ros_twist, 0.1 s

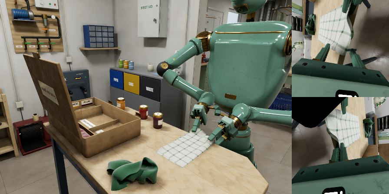R 392 -47 16, 80 25 -54, 56 0 83, 2. L 405 56 0, 80 -24 -55, -56 0 -83, 64. Base. Camera 1127 390 438, -65 -70 -30, -73 68 1

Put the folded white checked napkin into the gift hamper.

right_twist: {linear: {x: 0.000, y: 0.000, z: 0.000}, angular: {x: 0.00, y: 0.00, z: 0.00}}
right_gripper: {position: 0.000}
left_twist: {linear: {x: 0.001, y: -0.003, z: 0.018}, angular: {x: -0.03, y: -0.03, z: 0.01}}
left_gripper: {position: 0.060}
cmd_vel: {linear: {x: 0.000, y: 0.000}, angular: {z: 0.00}}
